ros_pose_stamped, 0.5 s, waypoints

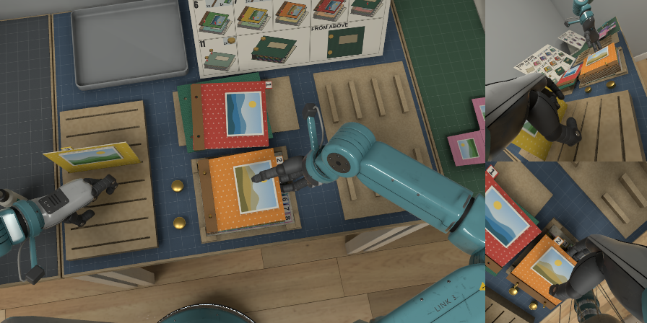R 431 -226 73, -1 87 -49, 0 -49 -87, 57, tips 15 11 124, 22 83 126, 4 83 125. L 432 93 82, 12 -32 -94, -57 75 -33, 27, tips 16 -18 107, 16 -77 107, 6 -43 74. Base. Camera 199 -143 979, 29 -4 -95, -14 -99 0
right_pose: {position: {x: 0.4309, y: -0.2255, z: 0.0732}, orientation: {x: -0.863, y: -0.004, z: 0.001, w: 0.505}}
right_gripper: {position: 0.0567}
right_thumb: {thumb_x: 0.0154, thumb_y: 0.0110, thumb_z: 0.1242}
right_index: {index_x: 0.0215, index_y: 0.0828, index_z: 0.1256}
right_middle: {middle_x: 0.0041, middle_y: 0.0827, middle_z: 0.1253}
left_pose: {position: {x: 0.4316, y: 0.0927, z: 0.0815}, orientation: {x: -0.304, y: 0.937, z: -0.174, w: 0.008}}
left_gripper: {position: 0.0275}
left_thumb: {thumb_x: 0.0160, thumb_y: -0.0175, thumb_z: 0.1068}
left_index: {index_x: 0.0162, index_y: -0.0767, index_z: 0.1075}
left_middle: {middle_x: 0.0063, middle_y: -0.0433, middle_z: 0.0741}
base: {forward: 0.0000, left: 0.0000, turn_left: 0.000}

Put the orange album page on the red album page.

right_pose: {position: {x: 0.4308, y: -0.2369, z: 0.0646}, orientation: {x: -0.825, y: -0.006, z: 0.003, w: 0.565}}
right_gripper: {position: 0.0171}
right_thumb: {thumb_x: 0.0155, thumb_y: 0.0307, thumb_z: 0.1243}
right_index: {index_x: 0.0215, index_y: 0.0624, index_z: 0.1257}
right_middle: {middle_x: 0.0041, middle_y: 0.0628, middle_z: 0.1254}
left_pose: {position: {x: 0.4315, y: 0.0925, z: 0.0816}, orientation: {x: -0.304, y: 0.937, z: -0.174, w: 0.008}}
left_gripper: {position: 0.0272}
left_thumb: {thumb_x: 0.0156, thumb_y: -0.0169, thumb_z: 0.1067}
left_index: {index_x: 0.0159, index_y: -0.0775, index_z: 0.1072}
left_middle: {middle_x: 0.0063, middle_y: -0.0433, middle_z: 0.0742}
base: {forward: 0.0004, left: 0.0000, turn_left: 0.000}
